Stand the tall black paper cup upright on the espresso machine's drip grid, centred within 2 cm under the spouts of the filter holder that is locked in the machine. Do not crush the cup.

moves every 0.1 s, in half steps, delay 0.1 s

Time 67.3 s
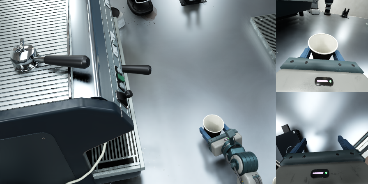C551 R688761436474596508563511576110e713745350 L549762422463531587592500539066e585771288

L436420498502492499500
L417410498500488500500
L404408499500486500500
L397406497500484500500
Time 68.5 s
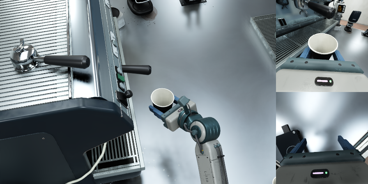C551 R687761436474596508564511576110e713745350 L499719421438531572576500565066e550751305

L373466501500476500500
L379490507500482500500
L394506510500488500500
L416516511
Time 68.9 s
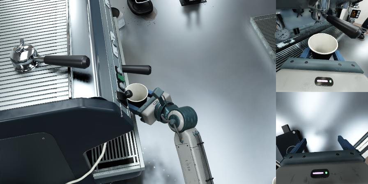C551 R687761436474596508563511576110e713745350 L478714421429531563566500575066e541741310

L439516510
L466510506
hold
hold
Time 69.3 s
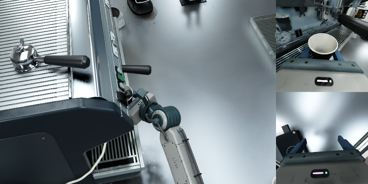C551 R687761436474596508564511576110e713745350 L467717423428531562565500576066e537736311

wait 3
L504496498
L504494500
hold
L504494498
hold
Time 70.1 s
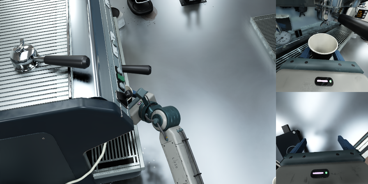C551 R687761436474596508564511576110e713745350 L467717423428531562565500576066e537736312

L503496497
hold
L497498503
L487502516
L476506532
L464506543
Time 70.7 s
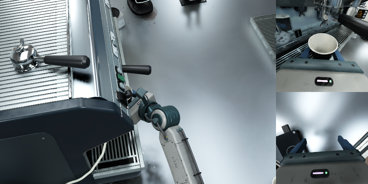C551 R687761436474596508564511576110e713745350 L466717424428531562565500576066e537735312

L455504547
L446498548
L446496548
L448494546
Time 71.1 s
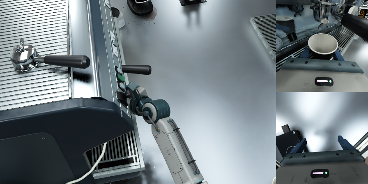C551 R687761436474596508564511576110e713745350 L459719432428531562565500576066e538727320

L455496538
L467496529
L478500520
L488504512
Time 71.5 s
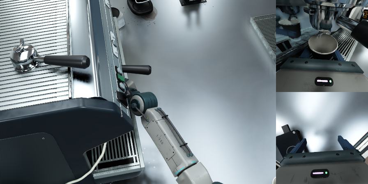C551 R687761436474596508564511576110e713745350 L450719440428531562565500576066e537713329

L495504504
hold
hold
hold
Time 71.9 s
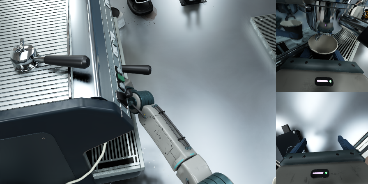C551 R687761436474596508564511576110e713745350 L448720442428530562565500576066e537708332

hold
L503498497500500500526
hold
hold
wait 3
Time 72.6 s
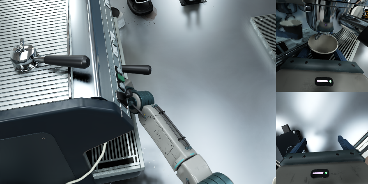C551 R687761436474596508564511576110e713745350 L448720442428531562565500576088e537708332

L507494491
L513494484
L524494475
L536494466500498500500
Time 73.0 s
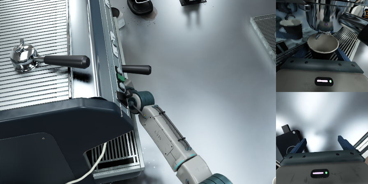C551 R687761436474596508564511576110e713745350 L448720442428531562565500576092e537710331

L549494456
L563492443
L576490434
L584488426
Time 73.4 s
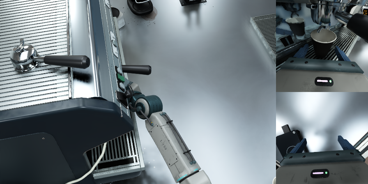C551 R687761436474596508563511576110e713745350 L454720436427531561565500576092e538723323

L586488425500500500518
L585486428
L576486434
L567486442
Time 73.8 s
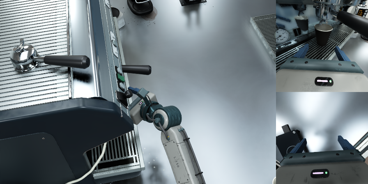C551 R687761436474596508563511576110e713745350 L470718423427531561565500576092e538738311

L550488458
L529492475
hold
hold
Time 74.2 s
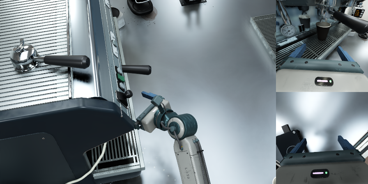C551 R687761436474596508564511576110e713745350 L479717415427531561565500576110e539744305

hold
hold
hold
hold
hold
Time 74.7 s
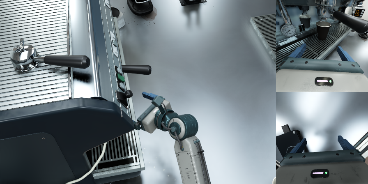C551 R687761436474596508563511576110e713745350 L479717415427531561565500576110e539744304

hold
L499494498
hold
hold
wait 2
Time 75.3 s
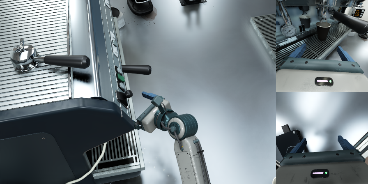C551 R687761436474596508564511576110e713745350 L479717415427531561565500576110e539744305

hold
hold
hold
hold
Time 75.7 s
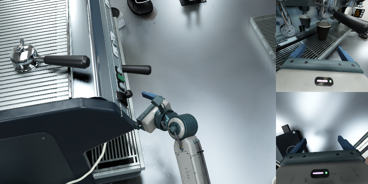C551 R687761436474596508564511576110e713745350 L479717415427531561565500576110e539744305

hold
hold
hold
hold
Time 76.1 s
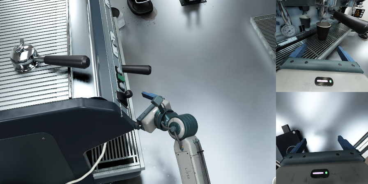C551 R687761436474596508564511576110e713745350 L479717415427531561565500576110e539744305

done
